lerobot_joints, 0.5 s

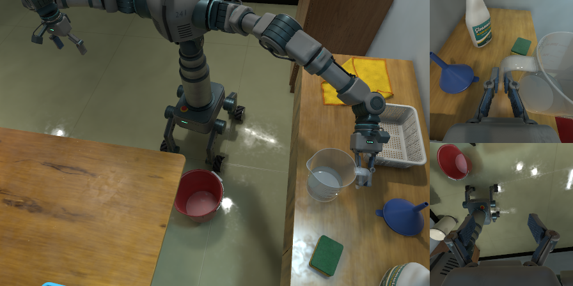R joints 115 61 -69 118 -66 115 -117, 395 -278 1027, 0 0 -100, 0 -100 0, 96. L joints 136 39 122 61 -74 -56 76, 541 804 956, 86 21 -47, 24 -97 -1, 9. Torso joints 216. Base. Camera 965 563 1712, -46 -23 -86, -36 93 -6
{"right_j1.pos": 114.7, "right_j2.pos": 61.2, "right_j3.pos": -69.5, "right_j4.pos": 117.6, "right_j5.pos": -66.4, "right_j6.pos": 115.2, "right_j7.pos": -116.8, "right_grip.pos": 100, "left_j1.pos": 135.8, "left_j2.pos": 39.0, "left_j3.pos": 121.8, "left_j4.pos": 61.0, "left_j5.pos": -74.2, "left_j6.pos": -56.4, "left_j7.pos": 76.1, "left_grip.pos": 9, "t1.pos": 216.4, "forward.pos": 0.0, "left.pos": 0.0, "turn_left.pos": 0.0}

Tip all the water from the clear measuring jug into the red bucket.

{"right_j1.pos": 114.6, "right_j2.pos": 61.3, "right_j3.pos": -69.5, "right_j4.pos": 117.6, "right_j5.pos": -66.4, "right_j6.pos": 115.1, "right_j7.pos": -117.0, "right_grip.pos": 100, "left_j1.pos": 136.3, "left_j2.pos": 38.5, "left_j3.pos": 121.8, "left_j4.pos": 62.1, "left_j5.pos": -74.2, "left_j6.pos": -56.8, "left_j7.pos": 76.5, "left_grip.pos": 0, "t1.pos": 216.6, "forward.pos": 0.0, "left.pos": -0.1, "turn_left.pos": 0.0}
